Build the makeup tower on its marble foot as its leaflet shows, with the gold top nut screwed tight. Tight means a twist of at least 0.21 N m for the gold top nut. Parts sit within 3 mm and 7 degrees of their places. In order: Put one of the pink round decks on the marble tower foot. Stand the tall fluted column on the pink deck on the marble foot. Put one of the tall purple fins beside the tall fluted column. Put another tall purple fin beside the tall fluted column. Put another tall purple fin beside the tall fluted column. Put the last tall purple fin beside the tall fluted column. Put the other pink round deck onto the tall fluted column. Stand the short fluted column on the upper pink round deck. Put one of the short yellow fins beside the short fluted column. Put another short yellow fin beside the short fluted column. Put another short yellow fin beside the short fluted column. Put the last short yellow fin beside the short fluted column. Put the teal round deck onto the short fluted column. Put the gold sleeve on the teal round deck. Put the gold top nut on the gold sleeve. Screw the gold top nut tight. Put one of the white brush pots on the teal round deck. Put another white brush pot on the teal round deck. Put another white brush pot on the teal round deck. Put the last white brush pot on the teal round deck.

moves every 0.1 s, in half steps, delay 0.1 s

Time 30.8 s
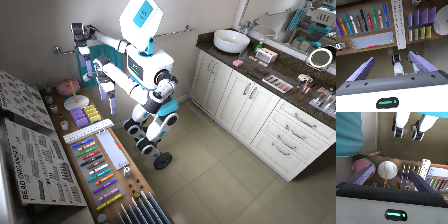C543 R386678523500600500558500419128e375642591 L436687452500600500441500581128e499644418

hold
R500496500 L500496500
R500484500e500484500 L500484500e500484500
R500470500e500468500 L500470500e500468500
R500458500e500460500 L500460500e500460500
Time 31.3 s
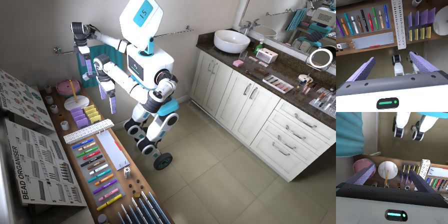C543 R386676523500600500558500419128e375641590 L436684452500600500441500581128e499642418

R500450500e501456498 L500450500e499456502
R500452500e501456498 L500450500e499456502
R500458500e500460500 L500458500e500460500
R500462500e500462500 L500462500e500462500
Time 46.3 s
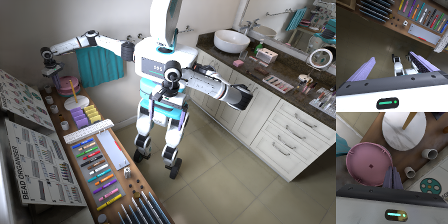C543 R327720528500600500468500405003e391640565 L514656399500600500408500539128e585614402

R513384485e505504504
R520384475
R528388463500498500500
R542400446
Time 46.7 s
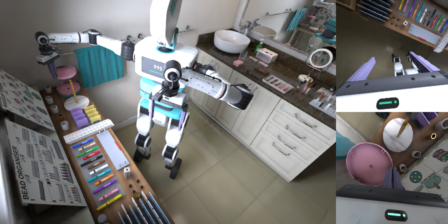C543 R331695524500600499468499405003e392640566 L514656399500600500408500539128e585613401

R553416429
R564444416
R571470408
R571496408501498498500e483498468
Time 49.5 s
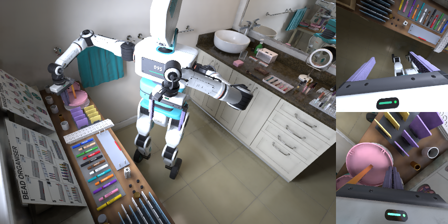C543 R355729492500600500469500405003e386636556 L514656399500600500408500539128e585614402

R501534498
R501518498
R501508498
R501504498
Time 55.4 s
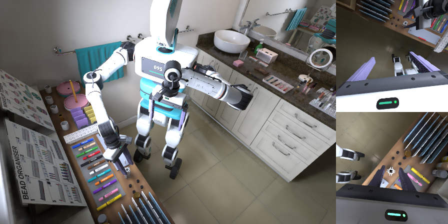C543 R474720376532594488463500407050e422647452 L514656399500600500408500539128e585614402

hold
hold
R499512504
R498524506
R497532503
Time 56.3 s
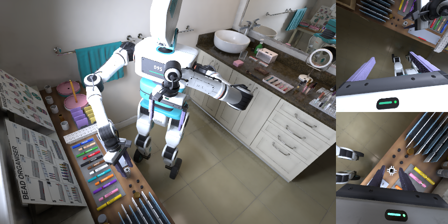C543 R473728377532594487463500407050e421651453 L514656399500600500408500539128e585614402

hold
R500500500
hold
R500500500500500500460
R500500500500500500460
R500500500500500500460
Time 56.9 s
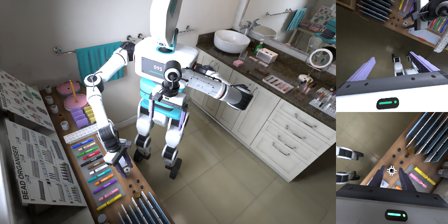C543 R473728377532594487463500407050e422651453 L514656399500600500408500539128e585614402

R500500500500500500460
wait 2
R500498500
R500484500
R499464502500502500500
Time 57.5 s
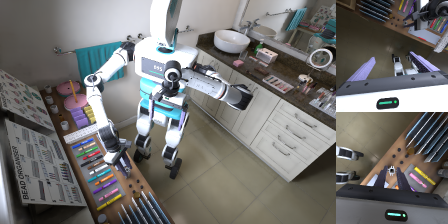C543 R473728377532594487463500407033e422651453 L514656399500600500408500539128e585614402

R495436506500504500500
R489412514500504500500
R476396529501504498500
R463396545503506500500e441436534
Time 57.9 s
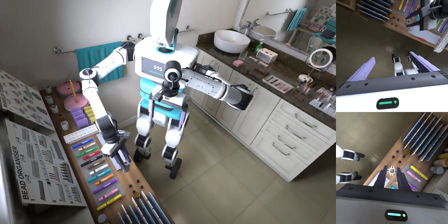C543 R471712379531594486460499408033e416644454 L514656399500600500408500539128e585614402

R450404557503508500500e433442551
R443414570503508500500
R435426579503508500500
R431436583503510500500
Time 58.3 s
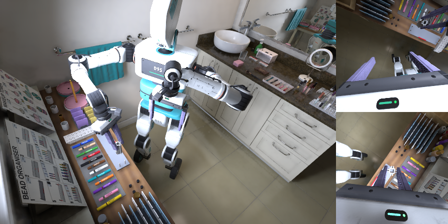C543 R460691392531594484454499411033e402632465 L514656398500600500408500539128e585615402

R426448587501510498500
R424454590503510500500
R423462594503510500500
R423466594503512500500e455490611
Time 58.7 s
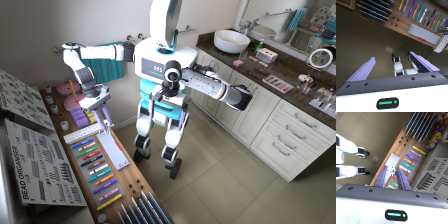C543 R443679412529594481447499415033e387627486 L514656399500600500408500539128e585614402

R421472596503512500500
R420476595503510500500
R420480595503510500500
R418482596502512501500
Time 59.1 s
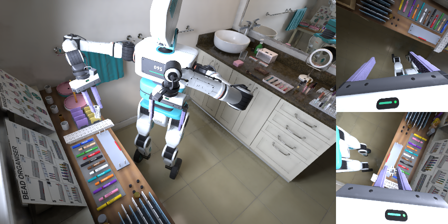C543 R426673433528594479440500420033e379627511 L514656399500600500408500539128e585614402

R418486596502512501500
R418488596503510500500
R418490596503510500500
R417492598503512500500
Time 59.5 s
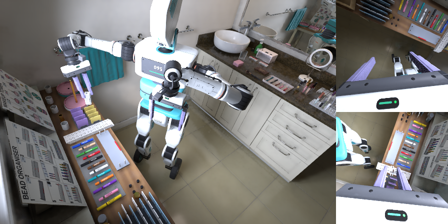C543 R408670454526594476433499426033e380631537 L514656399500600500408500539128e585614402

R417492598503510500500
R417496598502510501500
R417498598502510501500e539524569
R417500598503510500500e534526554
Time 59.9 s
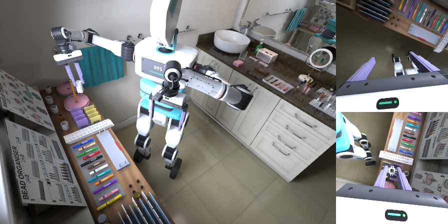C543 R390668476523594474427499432033e387636558 L514656399500600500408500539128e585614402

R416502596503508500500e532518547
R417506598502508501500e533500545
R423508594502506501500e531482541
R429510587502506501500e526470534
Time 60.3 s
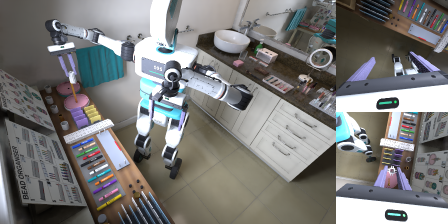C543 R372669497522594473423500437033e395640569 L514656399500600500408500539128e585614402

R445516564e522470526 Le500500500
R465522539502502501500e514474514
R483520517
R493518505
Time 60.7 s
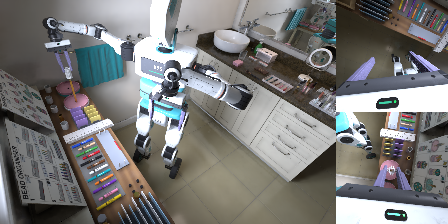C543 R362673509522594473421500438033e400634575 L514656399500600500408500539128e585614402

R499512502
R499506502
hold
hold
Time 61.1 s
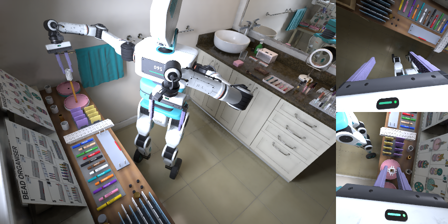C543 R362675509521594473421500439033e401633576 L514656399500600500408500539128e585614402

hold
R497502503500496500500
R496504505500492500500e498490499
R497512503e505488504
R499522502e506488505
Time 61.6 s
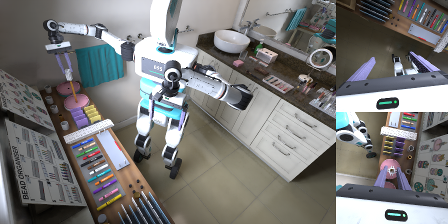C543 R362675510522594474423500436033e400633576 L514656399500600500408500539128e585613401

R500528500
R500534500
R499554502
R499574502
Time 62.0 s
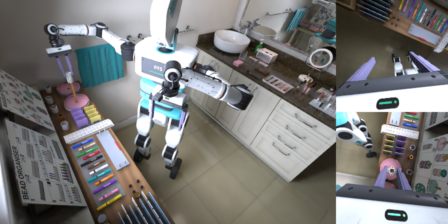C543 R362681510522594474423500436033e401631577 L514656399500600500408500539128e585614402

R499588502
R499594502e498506499
R499594502e495510496
R499592502e492510494
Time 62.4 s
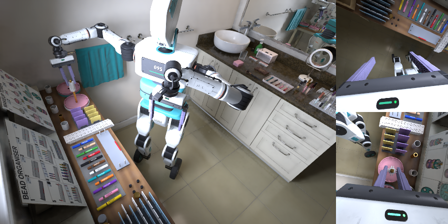C543 R362700510523594474423500436033e402632577 L514656399500600500408500539128e585614402

R499584502e491508492
R499570502
R499550502
R499532502
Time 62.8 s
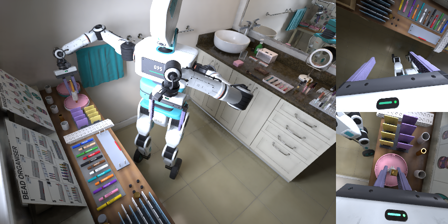C543 R362719510523594473423500436033e400634576 L514656399500600500408500539128e585614402

R499516502
R499508502
hold
hold
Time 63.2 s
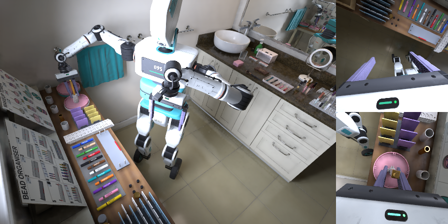C543 R362723510522594474423500436033e399634574 L514656399500600500408500539128e585614401

hold
R500500500
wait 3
R500500500500500500514
R500500500500500500510
hold
hold
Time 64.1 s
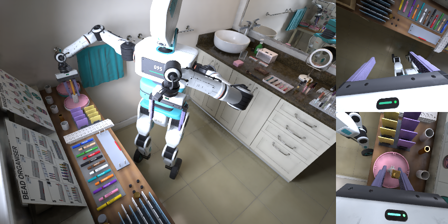C543 R362723510522594474423500436047e399634575 L514656399500600500408500539128e585614402

R500494500
R500482500
R500458500
R500424500
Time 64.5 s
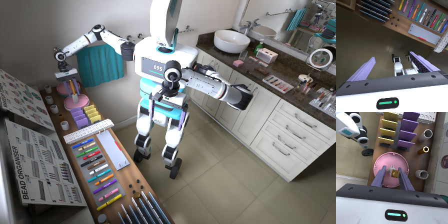C543 R361720510522594474423500436043e400634575 L514656399500600500408500539128e585614402

R500398500
R503384497e508494506
R504386493e502498501
R503404490500504500500e498500499
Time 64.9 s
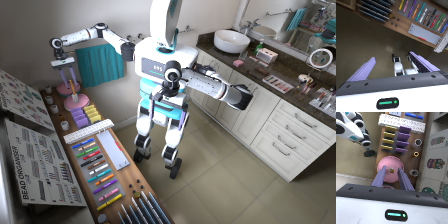C543 R362697510522594474423500436043e402631578 L514656399500600500408500539128e585614402

R504420485500516500500
R508428475503534500500
R511442465504548501500
R514472455504556501500
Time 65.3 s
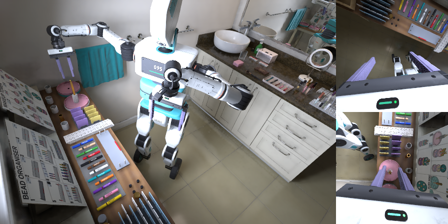C543 R363679505515595472413500451043e403630578 L514656399500600500408500539128e585614402

R515504450504560501500e502496501
R513532449504566501500e500496500
R512548453506572499500e497490497
R513554462504576498500e492490491
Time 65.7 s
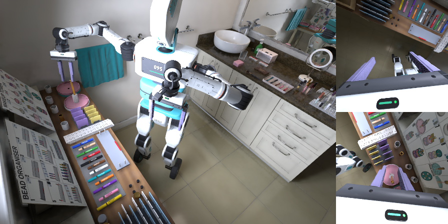C543 R366682494500596472400500498043e403629578 L514656399500600500408500539128e585614402

R511558465504576498500
R511562465505574497500
R514564465505572497500
R514568465504568498500
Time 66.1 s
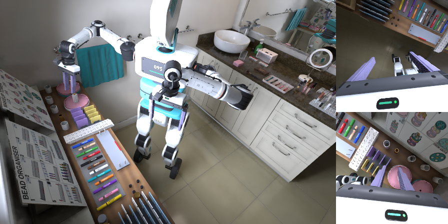C543 R369696486488597480415500553043e398626573 L514656399500600500408500539128e585614401

R513568469503556497500
R509562479500536497500
R506556489500518500500
R503552497500508500500
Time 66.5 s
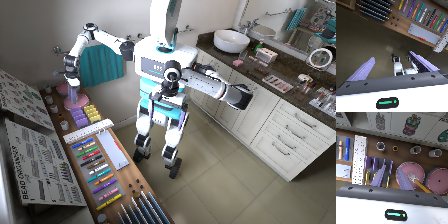C543 R371712480483598487439500579043e390629562 L514656399500600500408500539128e585614401

R500544500
R500530500
R500516500
R500508500
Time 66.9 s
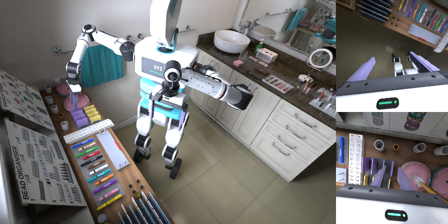C543 R371719480484598488440500580043e388630560 L514656399500600500408500539128e585614401

R500504500
R500502500
hold
hold
R500512500500500500477
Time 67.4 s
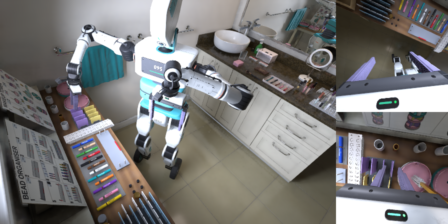C543 R371719480483598487440500580043e388630560 L514656399500600500408500539128e585614401

R500524500
R498530499
R498528499
R500522500
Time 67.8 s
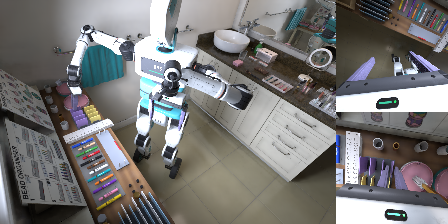C543 R371724480483598487440500580020e387630558 L514656399500600500408500539128e585614401

R500512500
R500506500
hold
hold
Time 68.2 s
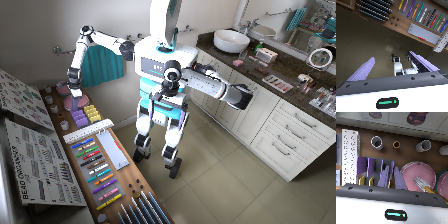C543 R371727480483598487440500580020e387631557 L514656399500600500408500539128e585614401

hold
R500500500500498500480
hold
R500500500500500500500
hold
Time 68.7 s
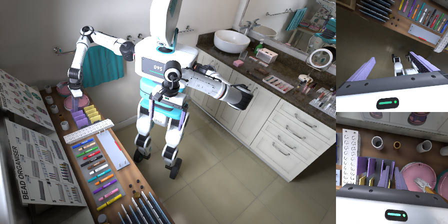C543 R371727480483598487440500580020e387631557 L514656399500600500408500539128e585614401

hold
hold
R500490500
R500476500
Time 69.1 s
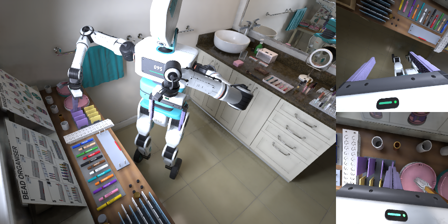C543 R371727480484598487440500580002e387631557 L514656399500600500408500539128e585614401

R502456520e519490531
R505440553e542474563
R507432583500498500500e565460585
R508430600
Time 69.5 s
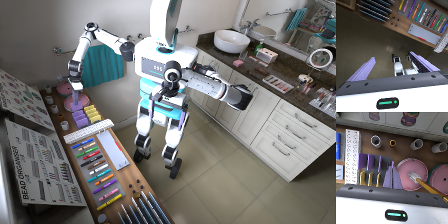C543 R372716488483598487439500580002e392628565 L514656398500600500408500539128e585614402

R503434606501498498500
R495438607501498498500
R487456588e582482552
R479488558
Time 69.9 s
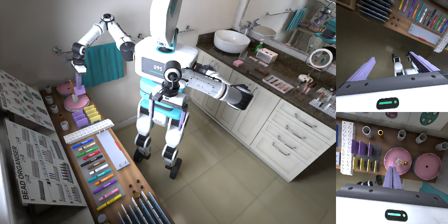C543 R372702511483598486438500579002e413618584 L514656399500600500408500539128e585614401

R479512529
R488518511
R497516503502498501500
R500510500
